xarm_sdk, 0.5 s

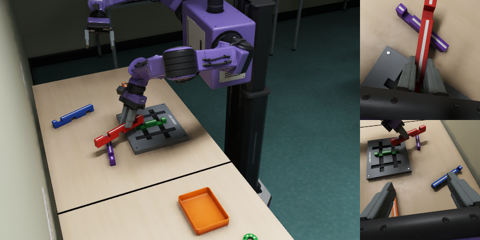R 474 -247 260, 15 80 -58, 98 -6 17, 94. L 458 126 92, 41 21 -89, 46 -89 0, 19. Base. Camera 633 1354 936, -25 -79 -57, -95 32 -3
right.set_servo_cartesian([474.1, -247.3, 259.8, 163.4, -52.4, 99.8])
right.set_gripper_position(850)
left.set_servo_cartesian([457.6, 126.5, 92.0, 179.9, -27.3, 27.3])
left.set_gripper_position(171)
base.move(0.0, 0.0, 0.0)

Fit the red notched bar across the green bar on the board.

right.set_servo_cartesian([474.0, -247.3, 259.9, 163.4, -52.4, 99.8])
left.set_servo_cartesian([404.7, 93.0, 92.3, 180.1, -27.4, 52.6])
left.set_gripper_position(3)
